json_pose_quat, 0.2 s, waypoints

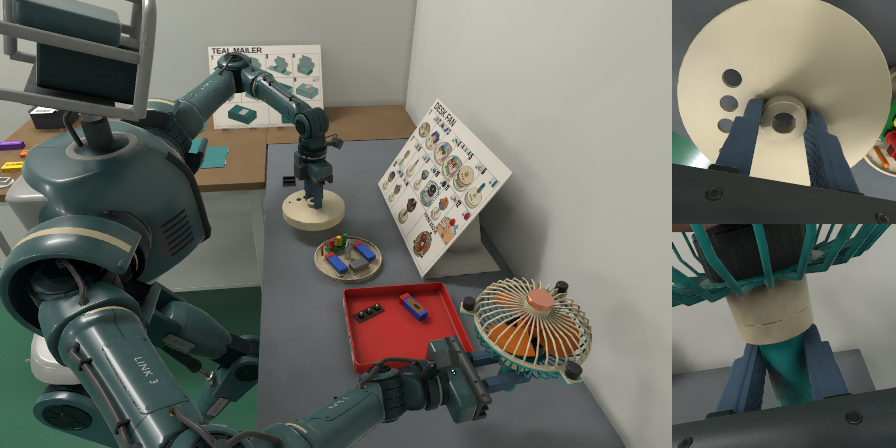R 642 -280 127, 99 13 1, 13 -99 -1, 29. L 368 272 80, -1 1 -100, 46 -89 -1, 33. Base. Camera 332 -642 673, 8 80 -59, 100 -10 1
{"right": {"position": [0.642, -0.280, 0.127], "rotation": [0.049, -0.701, -0.041, -0.710], "gripper": 0.029}, "left": {"position": [0.368, 0.272, 0.080], "rotation": [0.003, -0.972, -0.235, 0.002], "gripper": 0.033}, "base": [0.000, 0.000, 0.000]}

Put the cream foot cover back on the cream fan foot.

{"right": {"position": [0.642, -0.280, 0.128], "rotation": [0.049, -0.701, -0.041, -0.711], "gripper": 0.000}, "left": {"position": [0.382, 0.245, 0.107], "gripper": 0.000}}
